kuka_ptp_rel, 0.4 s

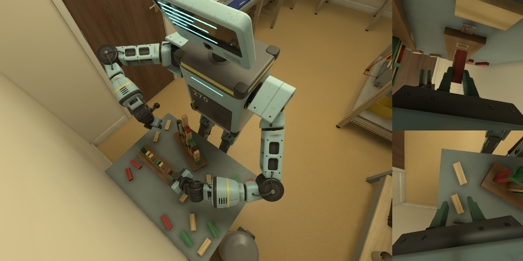R joints 108 48 -122 126 -89 73 54, 289 -231 112, -24 -8 -97, -36 93 1, 44. L joints 56 37 -69 94 -75 43 118, 434 26 90, 2 -86 -50, 100 2 0, 24. Torso joints 507. Base. Camera 534 324 1009, -36 -34 -87, -65 76 -3

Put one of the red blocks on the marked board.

L: PTP_REL {A1 -0.73, A2 -1.14, A3 -0.26, A4 -1.47, A5 -0.17, A6 -0.45, A7 -1.13}
L: GRIP(15.0)
